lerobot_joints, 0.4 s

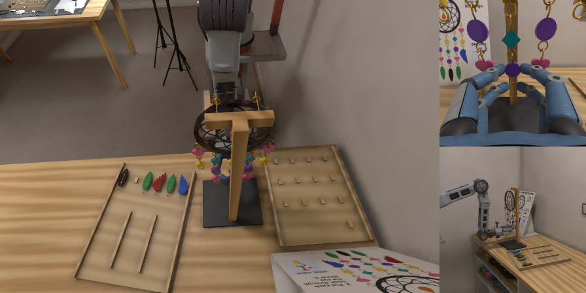R joints 10 66 121 -10 -97 89, 866 -67 950, 100 0 0, 0 -100 1, 22, tips 18 -19 146, 18 20 146, -18 13 144, -18 -14 144. Torso joints 513. Base. Camera 1146 -105 1551, -56 1 -83, 6 100 -2
{"j1.pos": 9.7, "j2.pos": 66.2, "j3.pos": 120.9, "j4.pos": -9.7, "j5.pos": -97.2, "j6.pos": 88.5, "grip.pos": 18, "thumb_x.pos": 18.4, "thumb_y.pos": -18.6, "thumb_z.pos": 145.8, "index_x.pos": 18.4, "index_y.pos": 19.6, "index_z.pos": 145.9, "middle_x.pos": -18.4, "middle_y.pos": 13.3, "middle_z.pos": 144.4, "ring_x.pos": -18.4, "ring_y.pos": -14.4, "ring_z.pos": 144.4, "t1.pos": 512.9, "forward.pos": 0.0, "left.pos": 0.0, "turn_left.pos": 0.0}

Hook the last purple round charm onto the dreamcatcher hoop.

{"j1.pos": 9.6, "j2.pos": 66.6, "j3.pos": 120.5, "j4.pos": -9.7, "j5.pos": -97.0, "j6.pos": 88.5, "grip.pos": 6, "thumb_x.pos": 18.4, "thumb_y.pos": -14.8, "thumb_z.pos": 144.7, "index_x.pos": 18.4, "index_y.pos": 14.1, "index_z.pos": 144.4, "middle_x.pos": -18.4, "middle_y.pos": 13.3, "middle_z.pos": 144.5, "ring_x.pos": -18.4, "ring_y.pos": -14.3, "ring_z.pos": 144.5, "t1.pos": 512.9, "forward.pos": -0.2, "left.pos": 0.0, "turn_left.pos": 0.0}
